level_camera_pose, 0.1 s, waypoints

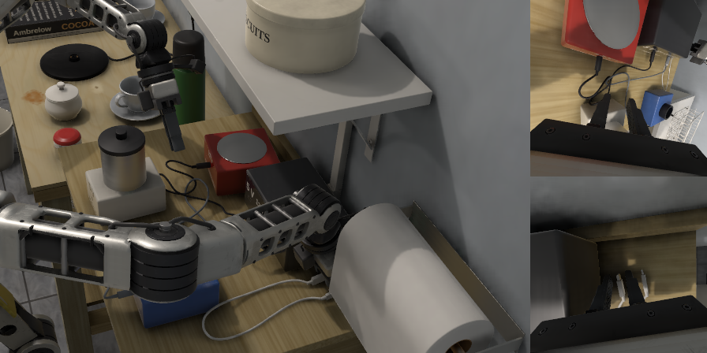R 164 937 863, 20 95 25, 51 12 -85, 24. L -118 848 1095, 30 81 -50, 23 -57 -79, 29. Camera 954, 4 64 77, 100 -6 0
R541734466520595525551512415024 L471712524530581450523443421029

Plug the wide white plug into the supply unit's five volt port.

R541734466520595525551512415000 L471712524530581451524443421029
